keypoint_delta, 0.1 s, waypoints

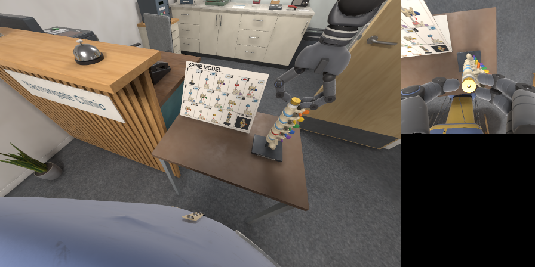R 319 290 372, 1 100 -1, 86 -1 -50, 33, tips 0 -28 159, 15 27 161, -15 27 161. Base. Camera 575, 0 78 63, 100 0 0

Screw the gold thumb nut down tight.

R500500498488500470511500532t500500500i500501500m500501500 B500500500
